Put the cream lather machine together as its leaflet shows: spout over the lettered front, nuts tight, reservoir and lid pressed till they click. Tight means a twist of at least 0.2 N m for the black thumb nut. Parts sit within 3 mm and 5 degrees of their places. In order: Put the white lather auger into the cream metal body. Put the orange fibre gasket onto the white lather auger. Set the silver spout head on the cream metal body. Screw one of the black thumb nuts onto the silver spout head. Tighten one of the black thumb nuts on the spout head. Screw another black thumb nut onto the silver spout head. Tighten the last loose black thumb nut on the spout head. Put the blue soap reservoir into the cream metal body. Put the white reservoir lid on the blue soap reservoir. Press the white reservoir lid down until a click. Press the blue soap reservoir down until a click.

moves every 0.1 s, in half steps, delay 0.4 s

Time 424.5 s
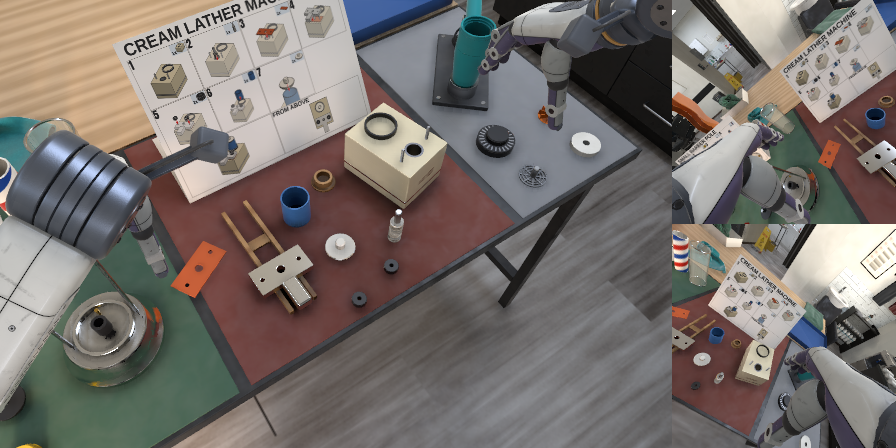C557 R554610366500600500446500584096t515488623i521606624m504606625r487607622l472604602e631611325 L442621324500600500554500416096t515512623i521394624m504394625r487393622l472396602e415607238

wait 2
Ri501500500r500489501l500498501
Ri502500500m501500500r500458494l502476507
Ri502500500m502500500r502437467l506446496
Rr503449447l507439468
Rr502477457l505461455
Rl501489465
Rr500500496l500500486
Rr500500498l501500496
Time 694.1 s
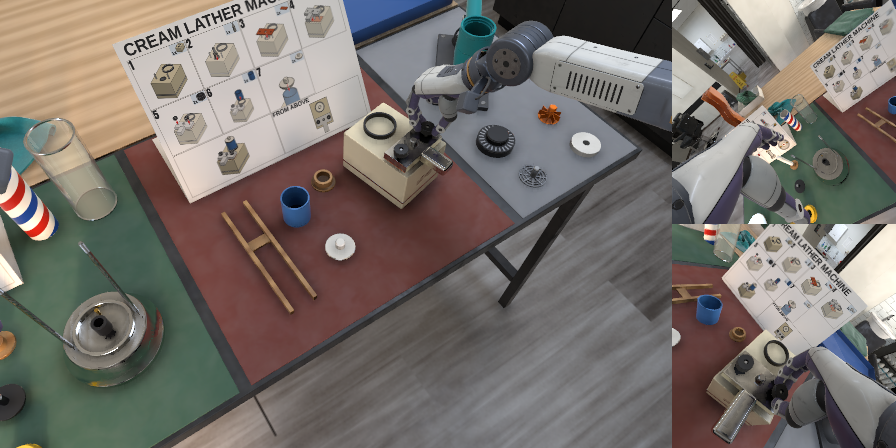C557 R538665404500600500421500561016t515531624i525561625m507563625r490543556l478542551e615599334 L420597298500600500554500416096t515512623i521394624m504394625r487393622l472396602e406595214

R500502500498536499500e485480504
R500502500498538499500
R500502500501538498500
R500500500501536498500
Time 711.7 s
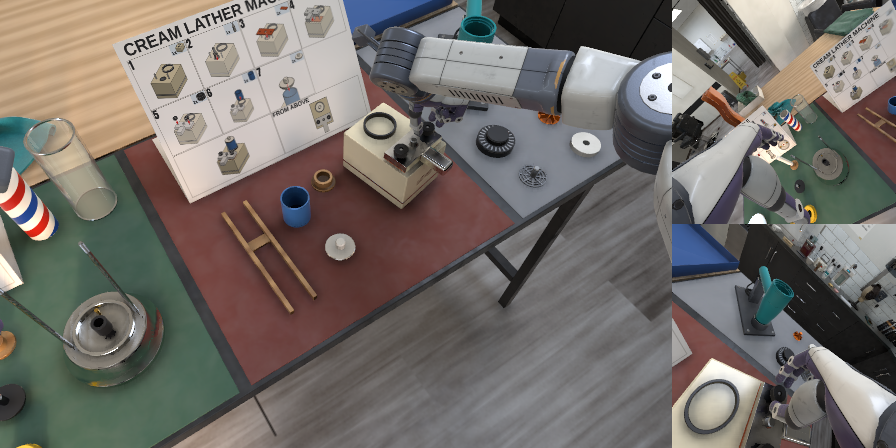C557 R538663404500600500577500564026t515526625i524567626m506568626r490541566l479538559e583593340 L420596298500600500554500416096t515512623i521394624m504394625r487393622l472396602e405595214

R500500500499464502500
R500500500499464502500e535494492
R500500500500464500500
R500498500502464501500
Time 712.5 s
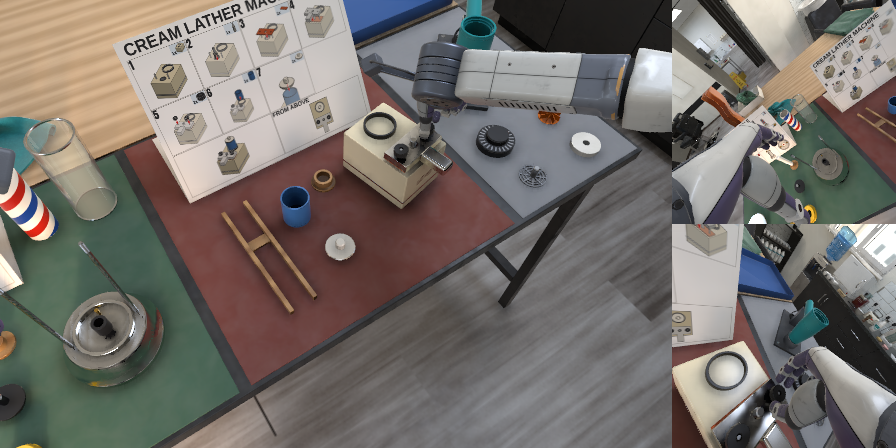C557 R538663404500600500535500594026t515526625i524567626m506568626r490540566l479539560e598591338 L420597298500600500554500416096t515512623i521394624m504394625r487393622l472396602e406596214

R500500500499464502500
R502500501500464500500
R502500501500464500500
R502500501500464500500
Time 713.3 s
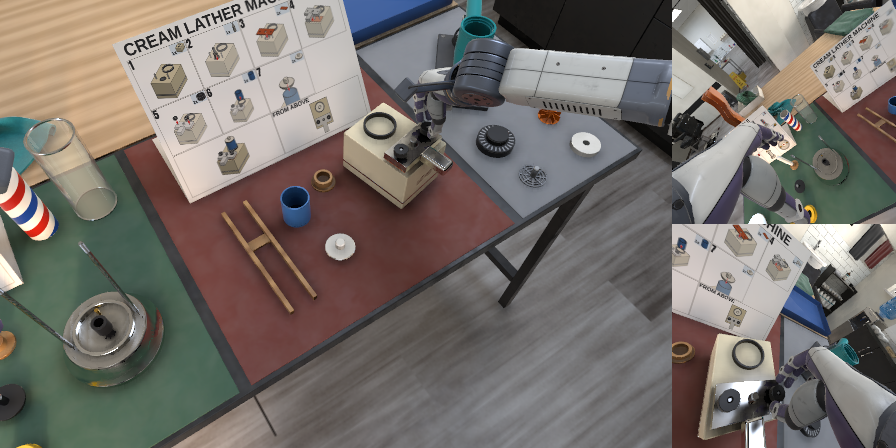C557 R538663404501600500477500597026t515526625i524567626m506568626r490540566l479539560e610593335 L420596298500600500554500416096t515512623i521394624m504394625r487393622l472396602e405595214

R501498503500464500500
R500500500500464500500
R500500500500462500500
R500500500500462500500
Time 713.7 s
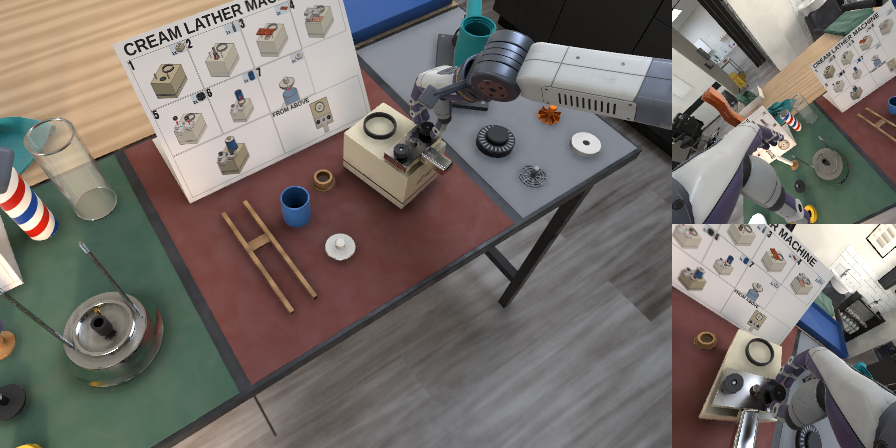C557 R538663404500600500450500587026t515526625i524567626m506568626r490540566l479539560e614594334 L420596298500600500554500416096t515512623i521394624m504394625r487393622l472396602e405595214

R500500500500464500500
R500500500500464500500
R500502500500462500500
R500502500500462500500
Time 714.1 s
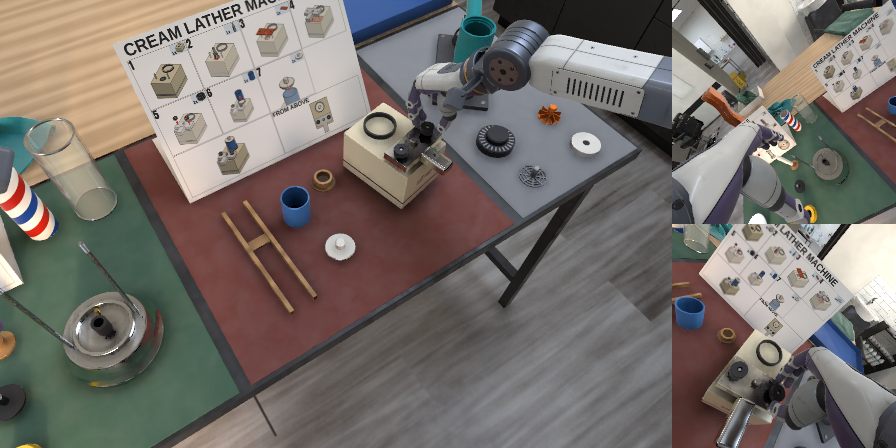C557 R538663404501600500428501570026t515526625i524567626m506568626r490540566l479539560e615597334 L420596298500600500554500416096t515512623i521394624m504394625r487393622l472396602e405595214

R502500501500464500500e481510507
R502500501500464500500
R500500500500462500500
R500502500500462500500
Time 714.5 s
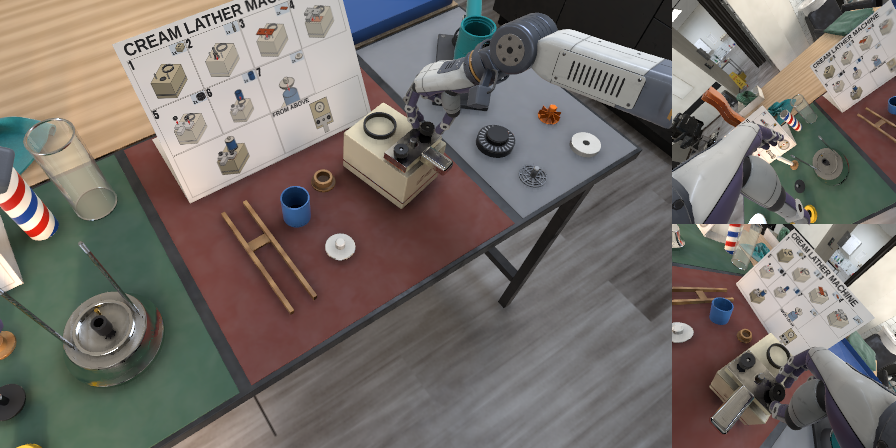C557 R538663404501600500412501548026t515526625i524567626m506568626r490540566l479539560e614601334 L420596298500600500554500416096t515512623i521394624m504394625r487393622l472396602e405595214

R500504500500464500500
R502506501500464500500
R502506501500462500500
R499506502500464500500
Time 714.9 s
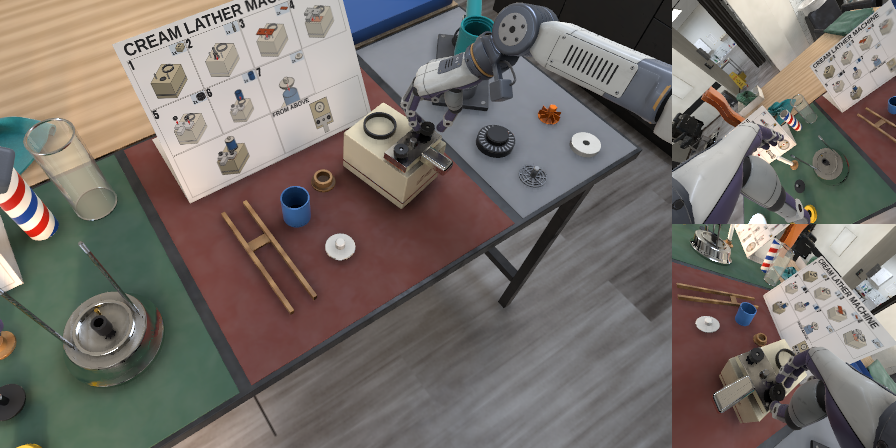C557 R538663404500600500402500522026t515526625i524567626m506568626r490540566l479539560e609604336 L420596298500600500554500416096t515512623i521394624m504394625r487393622l472396602e406596215

R500508500500468500500
R500506500500474500500
R500504500500486500500
hold
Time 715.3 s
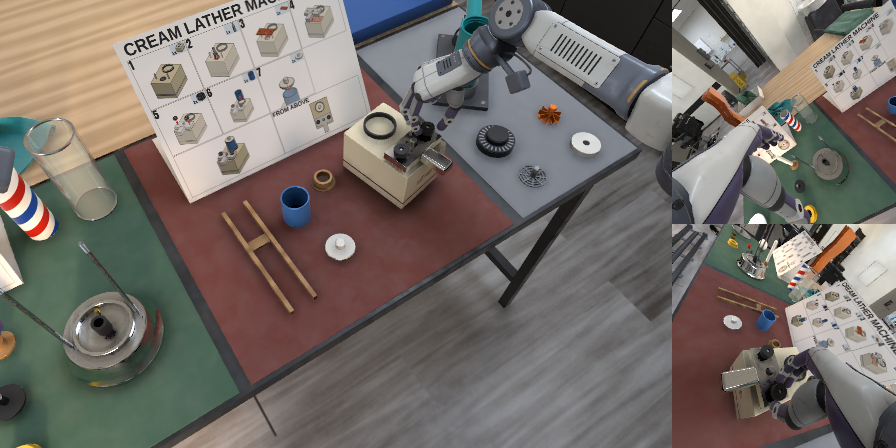C557 R539664404500600500400500494026t515526625i524567626m506568626r490540566l479539560e601608338 L420596298500600500554500416096t515512623i521394624m504394625r487393622l472396602e406596215

hold
Rt500506500i500493500m500494500
hold
Rt500506500i500493500m500494500
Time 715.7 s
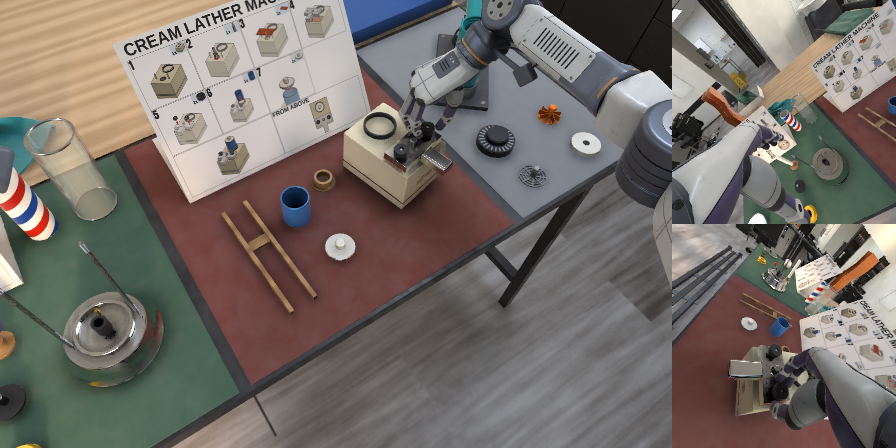C557 R539665404499600500403499475026t515526625i524567626m506568626r490540566l479539560e592610340 L420597298500600500554500416096t515512623i521394624m504394625r487393622l472396602e406596214

Rt500501499i499496499m500498499
Rt501512496i498492497m500494497r500500499l500500499
Rt502522492i498488495m500489495r500500497l500500497
Rt503529488i497484494m499486493
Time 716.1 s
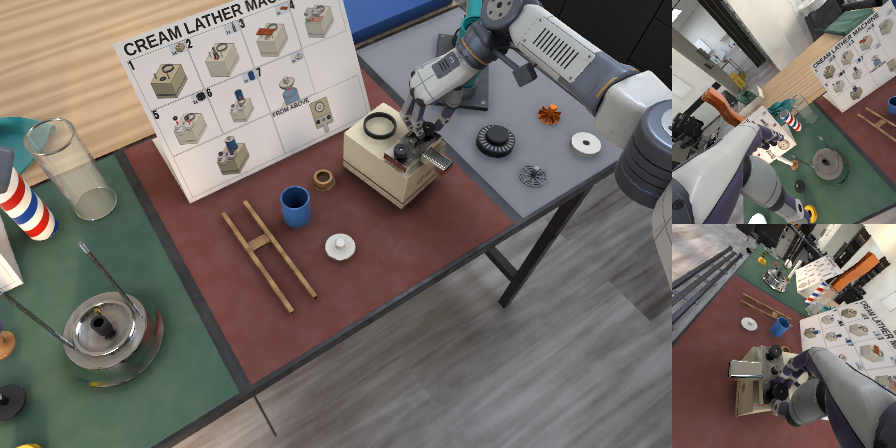C557 R538665404500600500403500475019t515530625i524563626m506564626r490540566l479539560e592610340 L420596298500600500554500416096t515512623i521394624m504394625r487393622l472396602e406596214

Rt502528489r500500497l501500497
Rm499486494r500500497l501501498
Rl501501498
Rt502526489r500500497l500500498
hold
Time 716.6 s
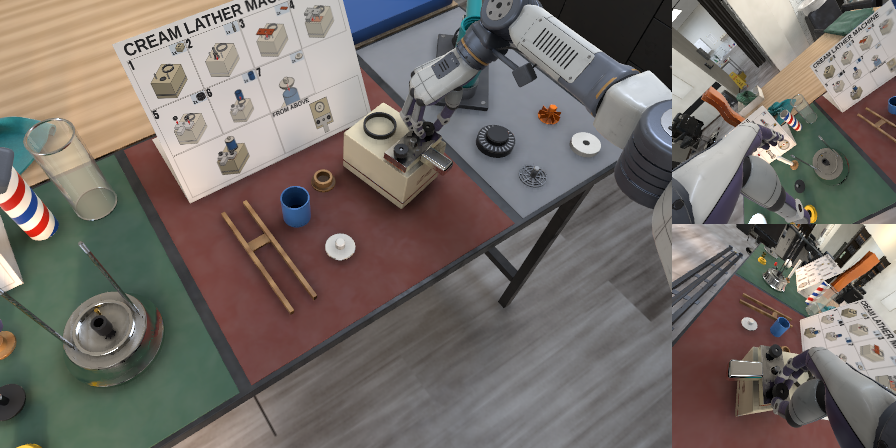C557 R538665404500600500403500475015t516532624i524562626m506563625r490540563l479539558e592610340 L420597298500600500554500416096t515512623i521394624m504394625r487393622l472396602e406596214

R500498500500508500500r500501497l500500498
R499498502500516500500e526488497
R501500503500522500500i497484494l500501498
R500500500500526500500r499501498l500501498
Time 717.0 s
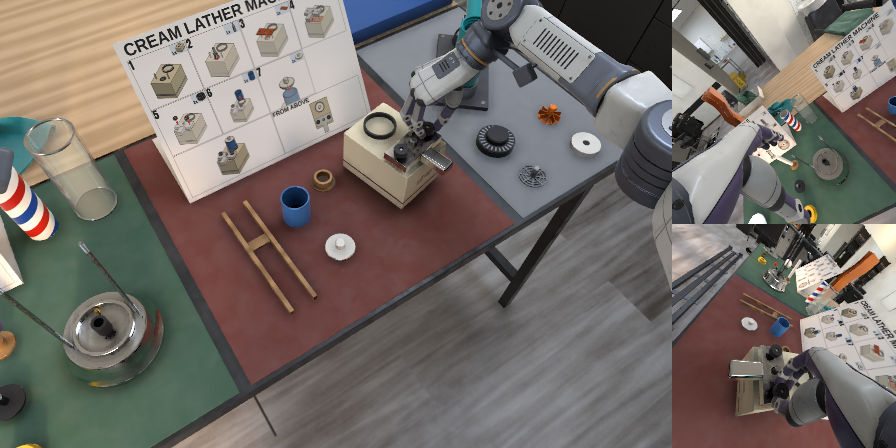C557 R539665404500600500403500475015t516533624i524562626m505563625r490540560l479540555e592610340 L420596298500600500554500416096t515512623i521394624m504394625r487393622l472396602e406596214

R499500502500528500500
R499500502500528500500
R499500502500528500500r500502499l500501499
R499500502500530500500
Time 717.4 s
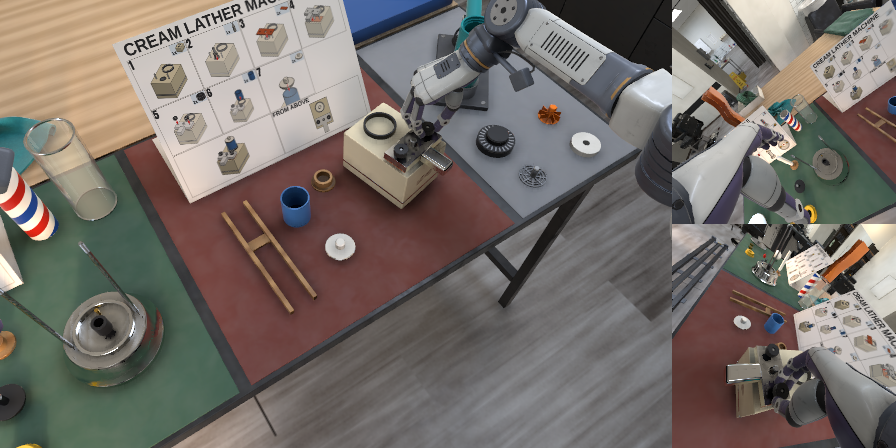C557 R539665404500600500401500488014t515533624i524562626m505563625r490541558l479541552e597608339 L420596298500600500554500416096t515512623i521394624m504394625r487393622l472396602e406595214

R499500502500530500500
R501500503502528501500
R501500503502528501500
R501500503500528500500
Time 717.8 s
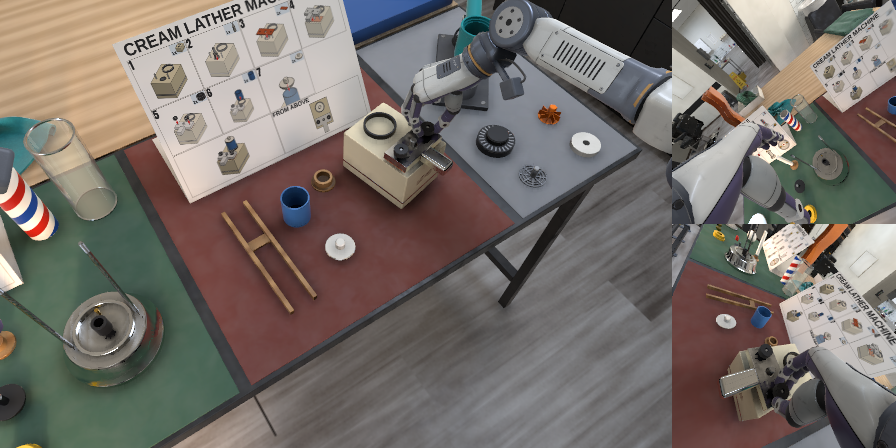C557 R539665404500600500400500509015t515533624i524562626m505562625r490543556l478542551e604607337 L420596298500600500554500416096t515512623i521394624m504394625r487393622l472396602e406596214

R501500503500528500500e517480493
R499500502501528498500
R499500502501526498500
R499500502500520500500
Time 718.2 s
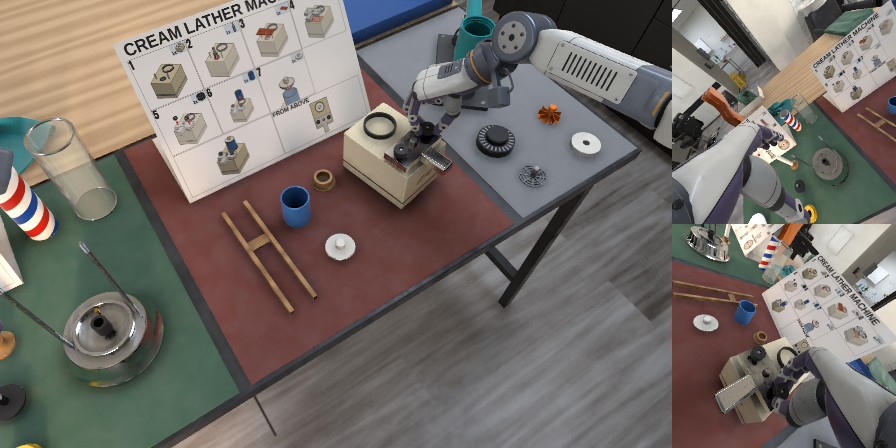C557 R538665404500600500404500527014t515532624i524562626m505562625r490543556l478542551e610605336 L420596298500600500554500416096t515512623i521394624m504394625r487393622l472396602e406596214

R501500503500512500500
hold
hold
hold
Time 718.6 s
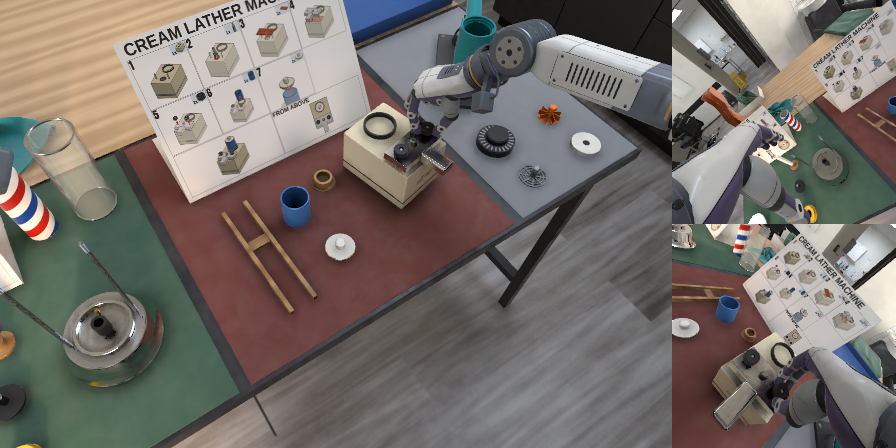C557 R538665404500600500412500548014t515532624i524561626m505562625r490543556l478542551e613602335 L420596298500600500554500416096t515512623i521394624m504394625r487393622l472396602e405595214

hold
hold
hold
hold
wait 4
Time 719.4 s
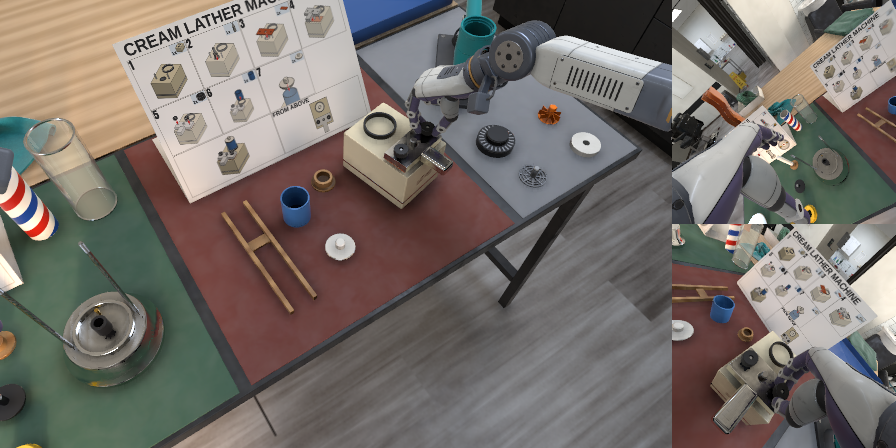C557 R538665404500600500414500551014t515532624i524561626m505562625r490543556l478542551e614601334 L420596298500600500554500416096t515512623i521394624m504394625r487393622l472396602e405595214

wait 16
R501500503500508500500
R501500503500516500500
R501500503500520500500
R501500503500524500500i497483494m501488495
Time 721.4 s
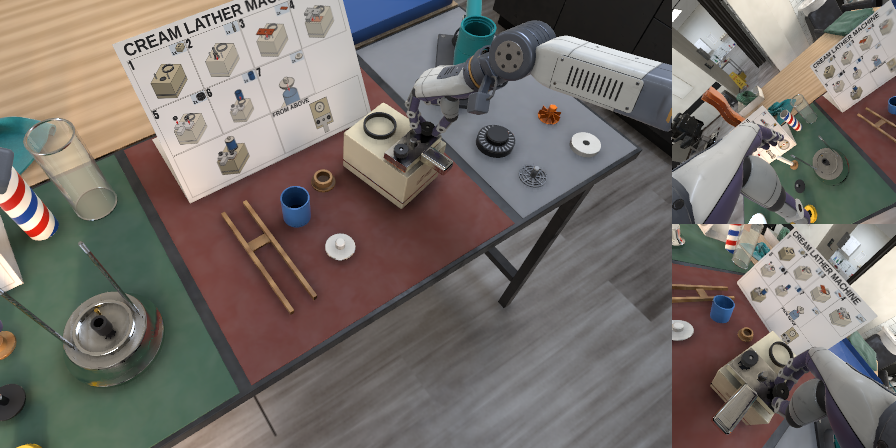C557 R538665404500600500414500551014t515532624i524561626m505562625r490543556l478542551e614601334 L420596298500600500554500416096t515512623i521394624m504394625r487393622l472396602e405595214

R501498503501526498500
R501498503501526498500
R501500503500528500500e493478501
R501500503500526500500
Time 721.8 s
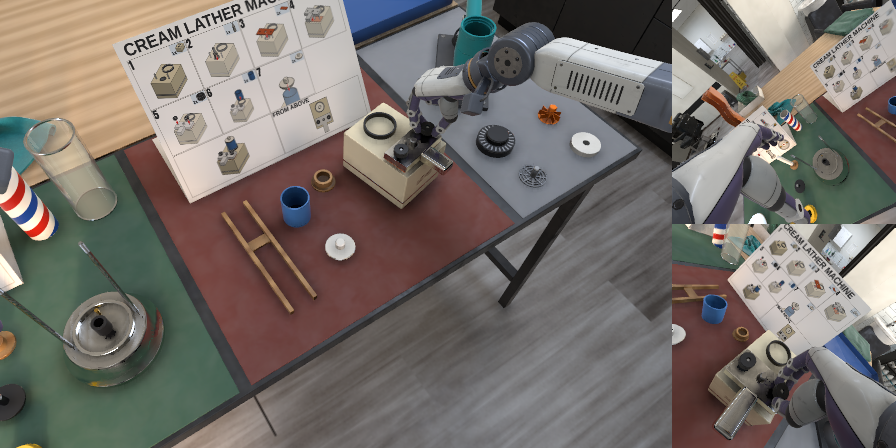C557 R538665404500600500419500559014t515532624i524561626m505562625r490543556l478542551e615600334 L420596298500600500554500416096t515512623i521394624m504394625r487393622l472396602e405595214

R501500503498524499500
R501500503498520499500
R502500501501512498500
hold
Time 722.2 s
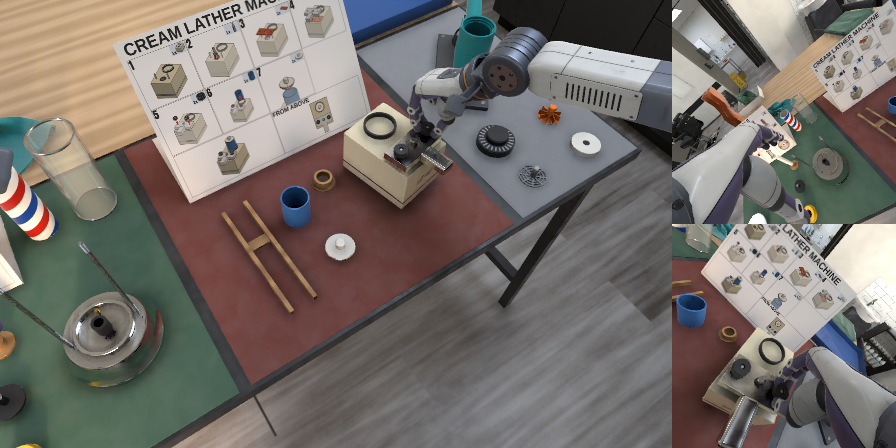C557 R538665404500600500430500572015t514532624i524561626m506562625r490543556l478542551e615596334 L420597298500600500554500416096t515512623i521394624m504394625r487393622l472396602e405595214

Rt505527490
hold
hold
R501500503500508500500
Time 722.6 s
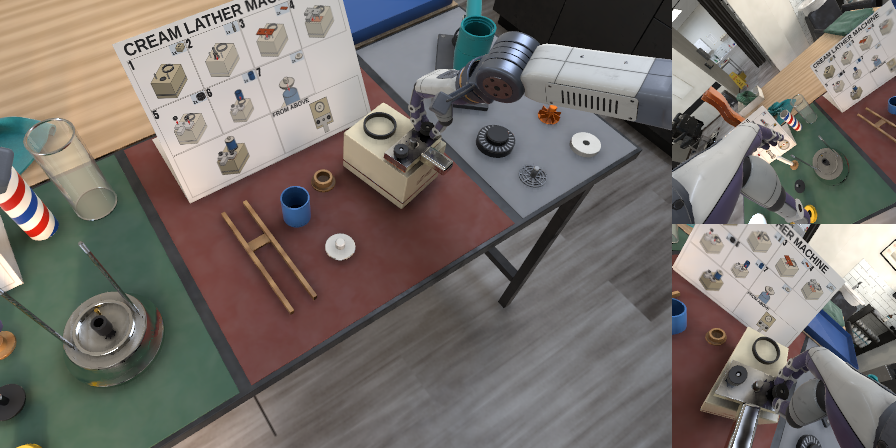C557 R538665404500600500443500582015t514532624i524560626m506562625r490543556l478542551e614594334 L420596298500600500554500416096t515512623i521394624m504394625r487393622l472396602e406595214

R501500503500518500500
R502500501500524500500t505528489
R502500501500528500500
R500502500501530498500
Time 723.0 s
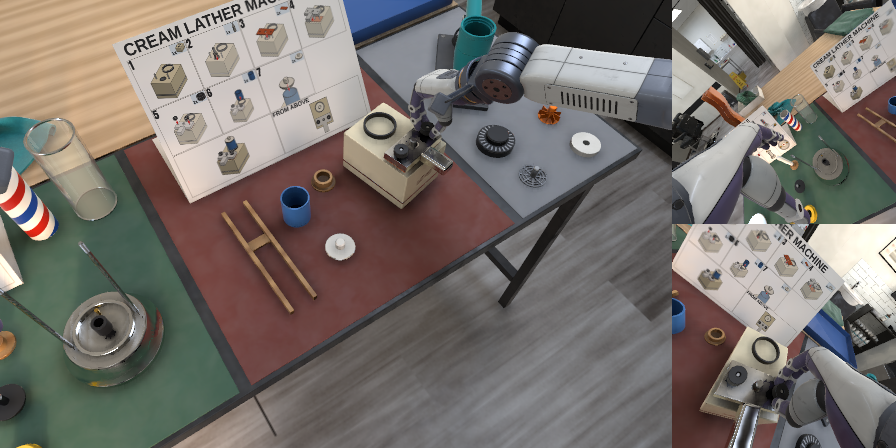C557 R538665404500600500443500582015t514532624i524560626m506562625r490543556l478542551e614594334 L420596298500600500554500416096t515512623i521394624m504394625r487393622l472396602e405595214

R500502500499530497500e488506506
R502502501498526499500
R502502501500522500500
hold
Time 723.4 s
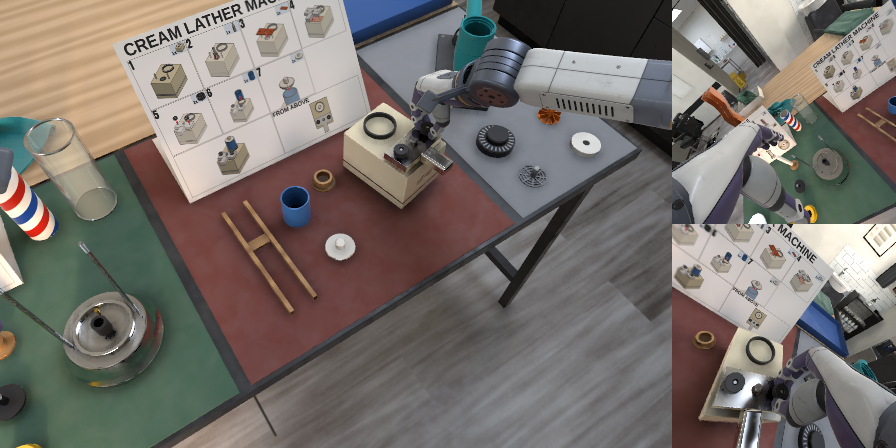C557 R538665404499600500458500591015t514532624i524560626m506562625r490543556l478542551e613593334 L420597298500600500554500416096t515512623i521394624m504394625r487393622l472396602e406595214

R502500501500504500500t506528489
hold
hold
R502500501500508500500
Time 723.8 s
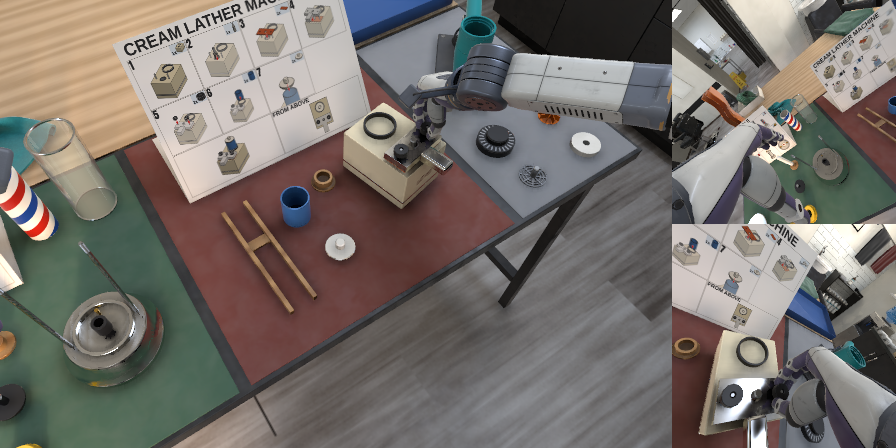C557 R538665404500600500476500597015t514532624i524560626m506562625r490543556l478542551e610594335 L420596298500600500554500416096t515512623i521394624m504394625r487393622l472396602e405595214

R502502501500516500500
R500502500500522500500
R500500500498526499500
R500500500498528499500
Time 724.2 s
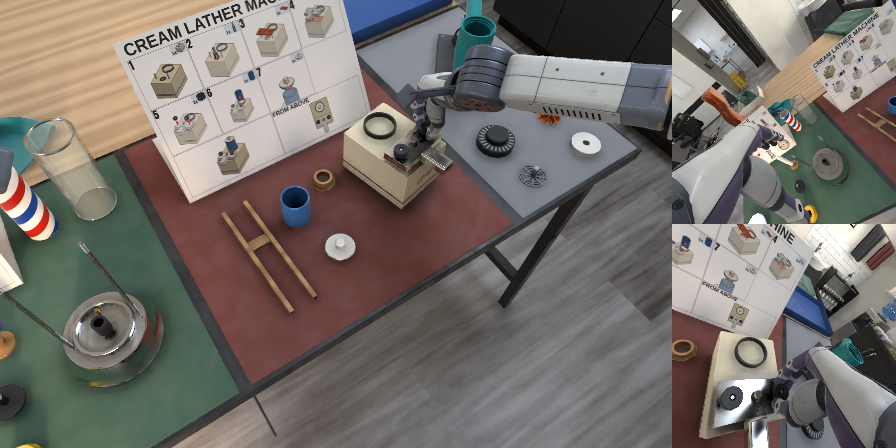C557 R538665404500600500478500598015t514532624i524560626m506562625r490543556l478542551e610594335 L420597298500600500554500416096t515512623i521394624m504394625r487393622l472396602e405595214

R500502500500528500500t507528489
R502500501500524500500
R502500501501518498500
R500502500501512498500
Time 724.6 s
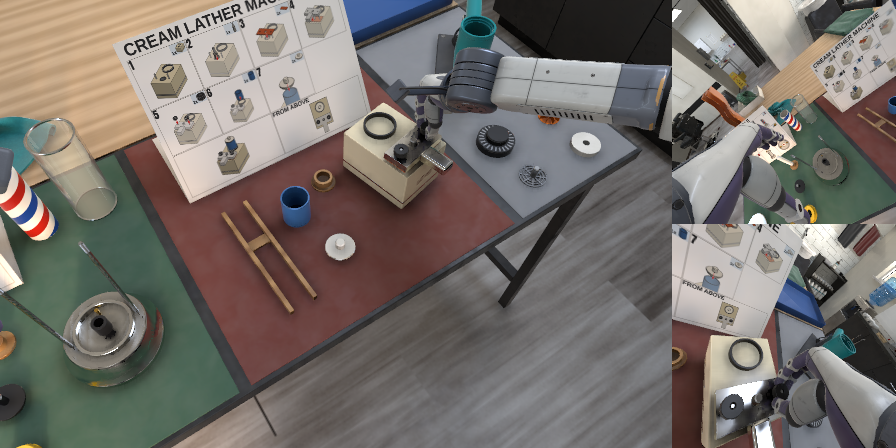C557 R538665404500600500493500600015t514532624i524560626m506562625r490543556l478542551e608593336 L420596298500600500554500416096t515512623i521394624m504394625r487393622l472396602e405595214

hold
R502500501
hold
hold
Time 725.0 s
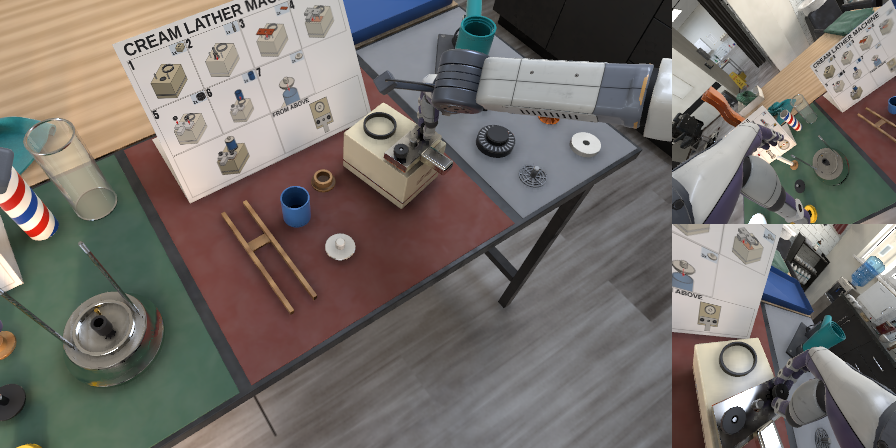C557 R538665404500600500511500599015t514532624i524560626m506562625r490543556l478542551e604593337 L420596298500600500554500416096t515512623i521394624m504394625r487393622l472396602e405595214

R502500501500508500500
R502500501500516500500e483492503
R500500500500522500500t508528488
R500500500500526500500
R502500501500528500500
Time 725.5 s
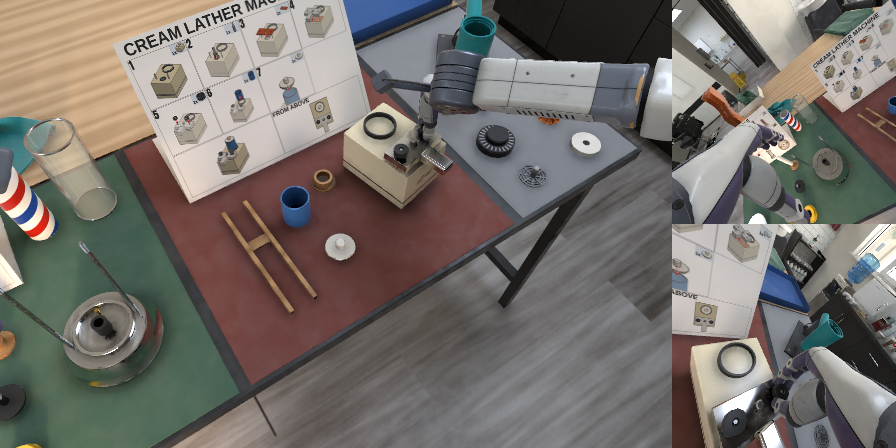C557 R538665404500600500514500599015t514532624i524560626m506562625r490543556l478542551e603593337 L420596298500600500554500416096t515512623i521394624m504394625r487393622l472396602e405595214

R502500501500528500500
R502500501498526499500
R500500500498520499500
R502500501500512500500
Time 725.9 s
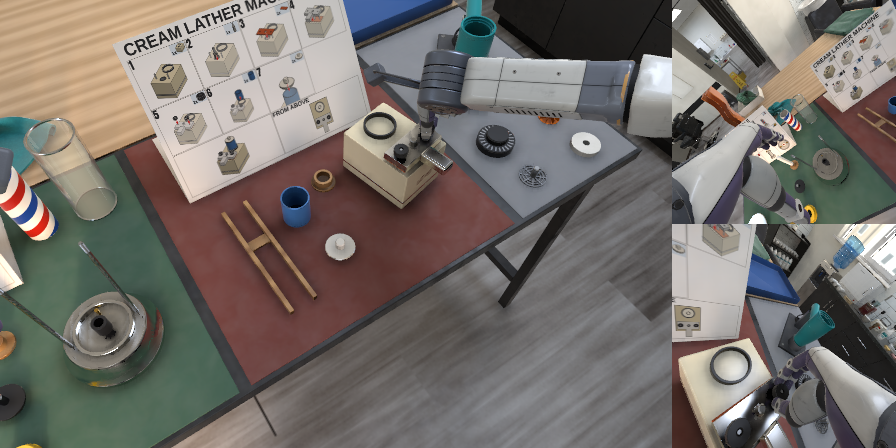C557 R538665404500600500530500595014t514532624i524560626m506562625r490543556l478542551e600593338 L420597298500600500554500416096t515512623i521394624m504394625r487393622l472396602e405595214

R502500501
hold
Rt510528488i496484493
hold
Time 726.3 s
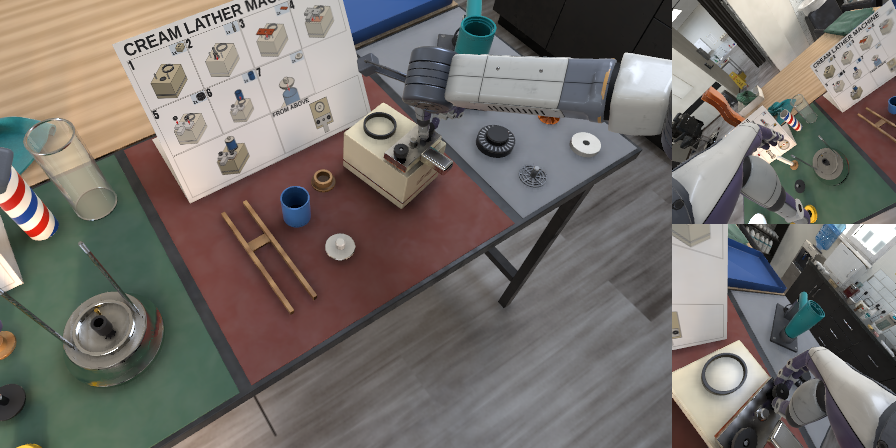C557 R538665404500600500545500589014t514532624i525560626m507562625r490543556l478542551e595593339 L420597298500600500554500416096t515512623i521394624m504394625r487393622l472396602e405595214

hold
R502500501500508500500
R500500500500518500500
R500500500500524500500
R500500500500526500500
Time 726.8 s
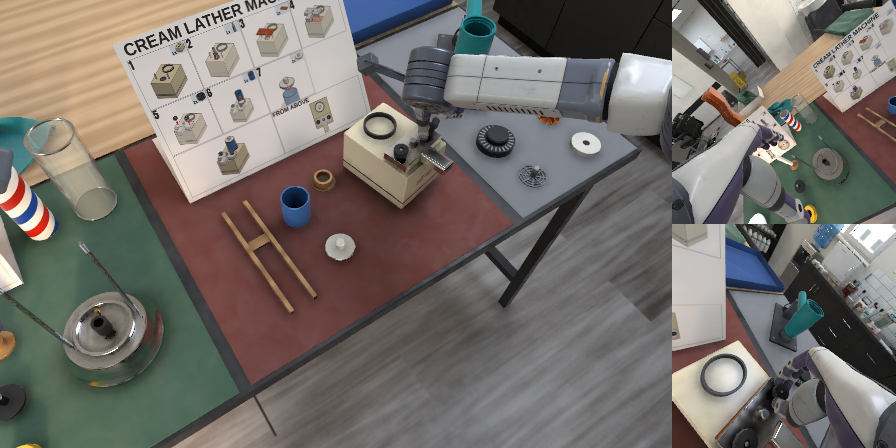C557 R538665404500600500546500589015t514532624i524560625m507562625r490543556l478542551e594593339 L420597298500600500554500416096t515512623i521394624m504394625r487393622l472396602e405595214

R500500500500528500500e470498503
R500500500500528500500
R500500500500526500500
R502500501500520500500
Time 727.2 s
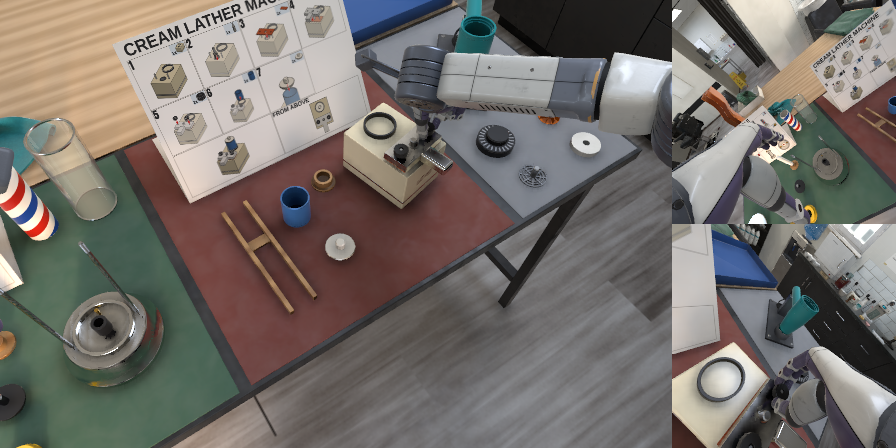C557 R538665404500600500555500584015t514532624i524560625m507562625r490543556l478542551e592594339 L420597298500600500554500416096t515512623i521394624m504394625r487393622l472396602e405595214

R500500500500512500500
Rt512528489
hold
Rt513528488m499487494
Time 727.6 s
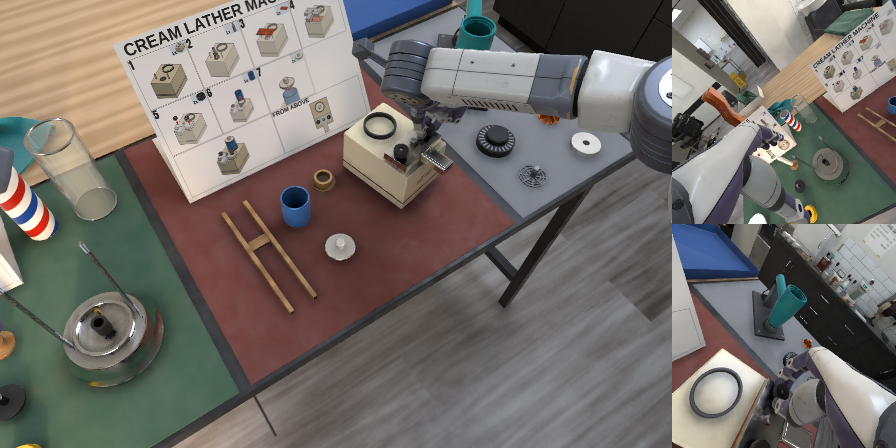C557 R538665404500600500570500571015t513532624i524560625m507563625r490543556l478542551e586594340 L420597298500600500554500416096t515512623i521394624m504394625r487393622l472396602e405595214

hold
hold
R503500499500510500500
R502500501500518500500
R502500501498524499500t514529488
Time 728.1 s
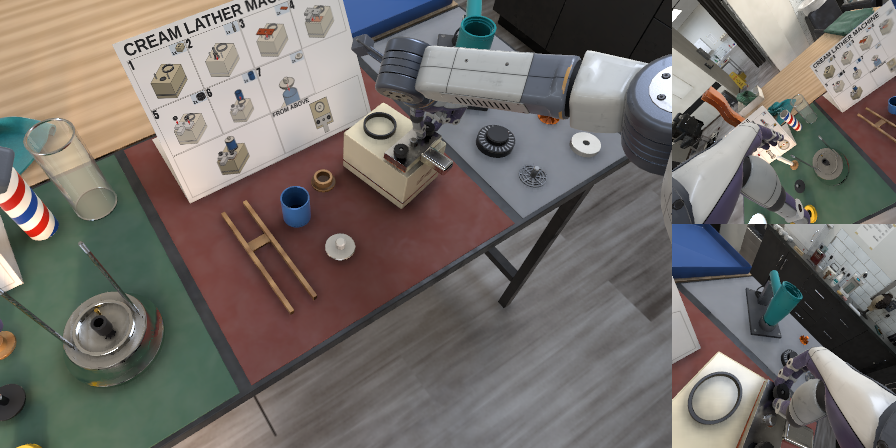C557 R538665404500600500573500568015t513532624i524560625m506563625r490543556l478542551e584594340 L420597298500600500554500416096t515512623i521394624m504394625r487393622l472396602e405595214

R502500501500528500500
R502500501500528500500
R503500499500528500500
R501500498500526500500
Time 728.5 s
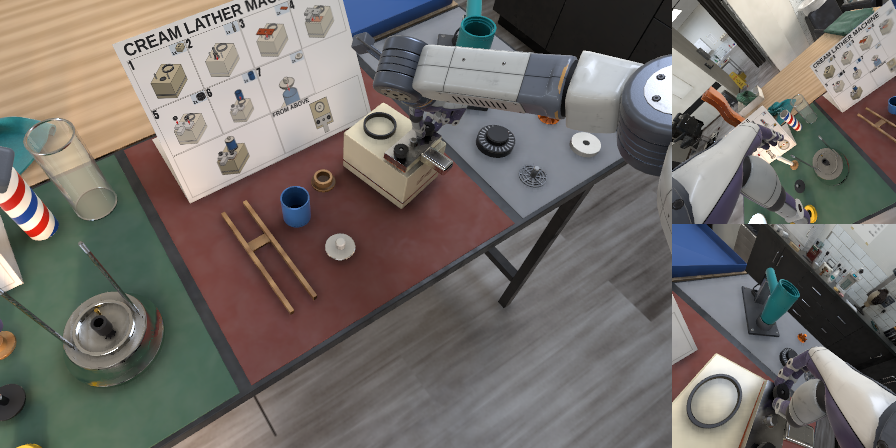C557 R538665404500600500576500565015t513532624i524560625m506563625r490543556l478542551e583595340 L420596298500600500554500416096t515512623i521394624m504394625r487393622l472396602e405595214

R501500498500522500500
hold
R503500499500506500500
hold
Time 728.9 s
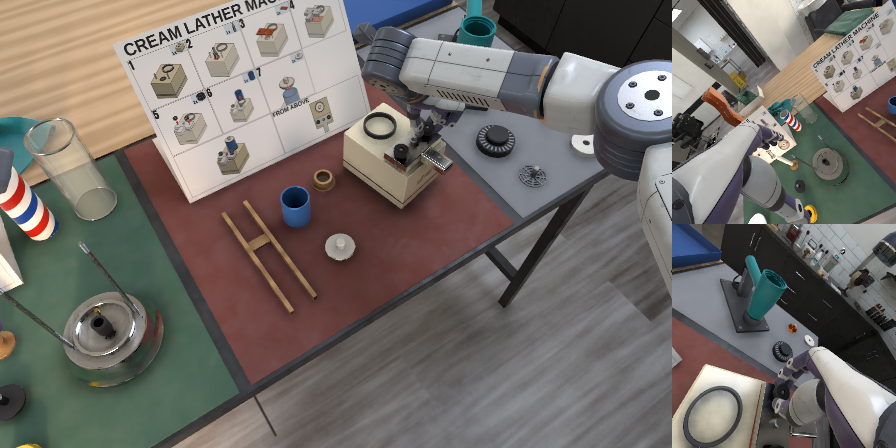C557 R538666404500600500588500548015t513532624i524560625m506563625r490543556l478542551e577597340 L420597298500600500554500416096t515512623i521394624m504394625r487393622l472396602e405595214

hold
R501500498498510499500
R501500498498516499500t515529487i497485494
R503500499500522500500
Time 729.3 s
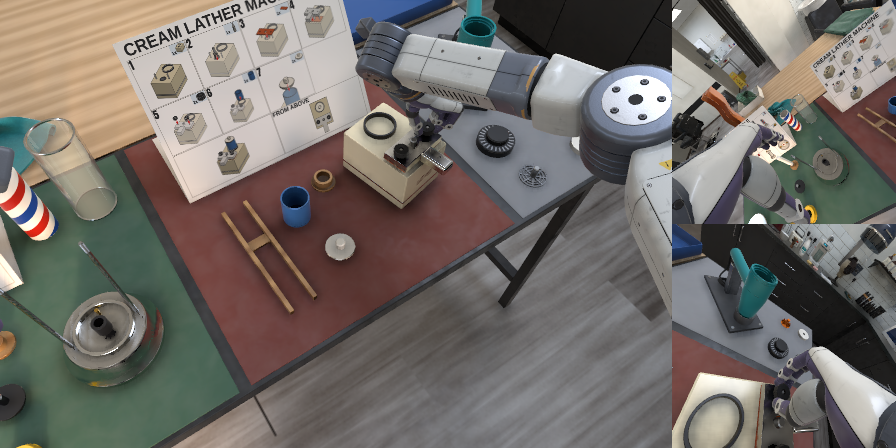C557 R538666404500600500592500539015t513532624i524560625m506563625r490543556l478542551e574598340 L420597298500600500554500416096t515512623i521394624m504394625r487393622l472396602e405595214

R502500496500524500500t503524490i497485495m499485494
R497496492500524500500t490510496i498490496
R493496492500524500500
R490498493500522500500t490510496i499489496m500491496
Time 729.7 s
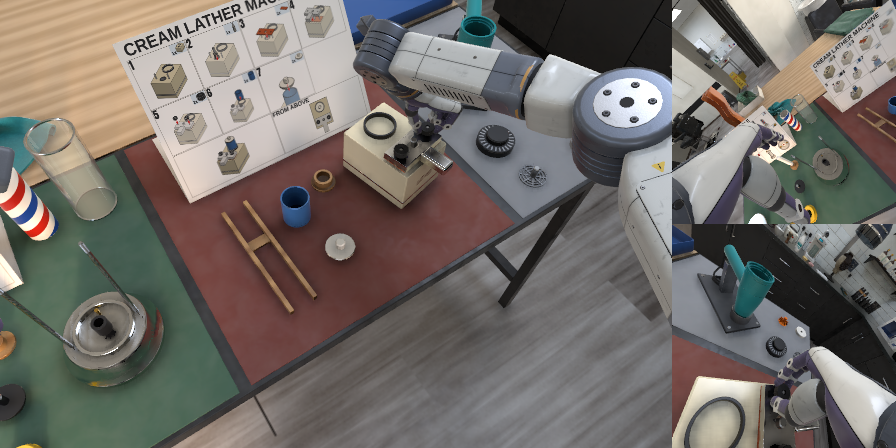C557 R537666405500600500593500536014t517532624i524559625m506563625r490543556l478542551e572599339 L420597298500600500554500416096t515512623i521394624m504394625r487393622l472396602e405595214

R488500492499516502500
R488500492499508502500i499488495m500490495
Rt491511495i498487495m500489495
hold
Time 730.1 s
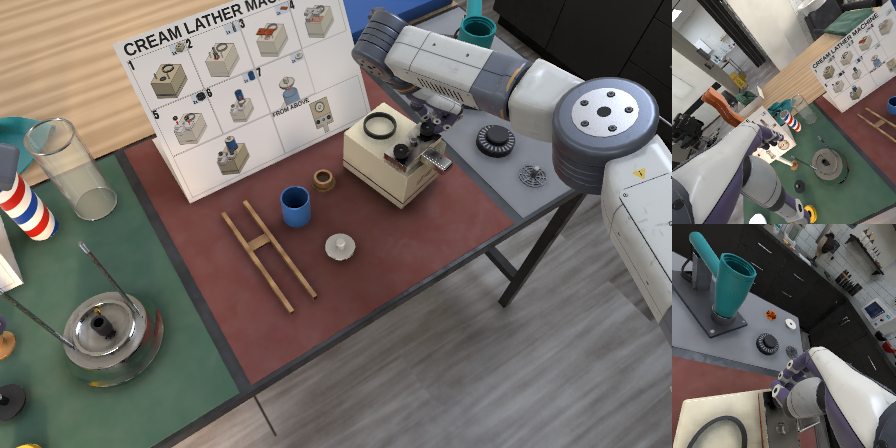C557 R539666405500600500599500516000t528549618i522555624m505556623r490543556l478542551e566602339 L420596298500600500554500416096t515512623i521394624m504394625r487393622l472396602e405595214

hold
R490498493t492508497i498489496m500490496r500500501l500500501
R490496493t490496501i499498498m500498498r500500503l501498504
Rt488482505i501509500m500507500r500498507l501498506
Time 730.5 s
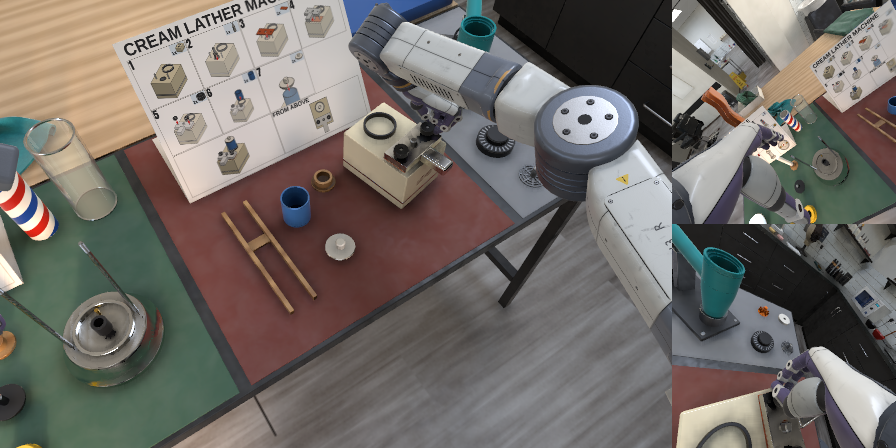C557 R539665405500600500600500508000t528549619i524555625m506557624r490543556l478542551e563603338 L420596298500600500554500416096t515512623i521394624m504394625r487393622l472396602e405595214

Rt490477506i501513501m500510501r500497508l501498506
Rt488473506m500510501r500498506l500499504
R488500492t486472505i499506501m500505501r500499503l500499503
R486498491499488502500t484471504i499502500m500501500r500500502l500500502
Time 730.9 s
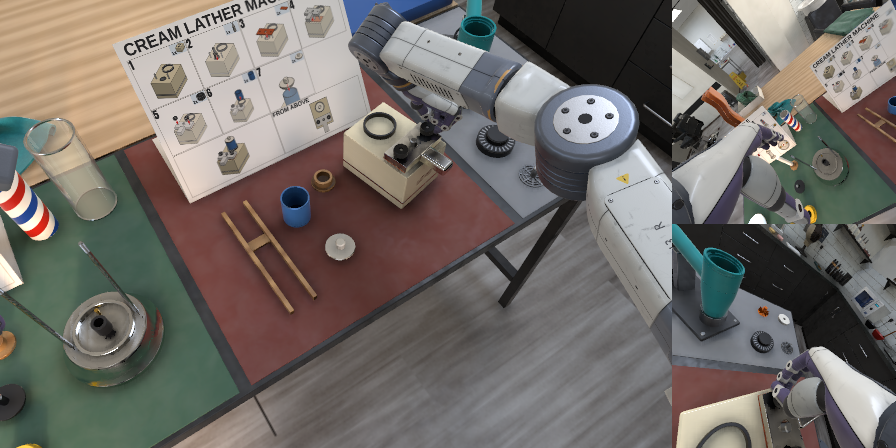C557 R539665405500600500600500508000t527549619i524555624m506558624r490543558l478541553e563603338 L420596298500600500554500416096t515512623i521394624m504394625r487393622l472396602e405595214

R484498492497476501500t482471504e526478501
R486498493498466499500t481471503
R486500491498462499500t481471502
R485504489497460501500t482473500
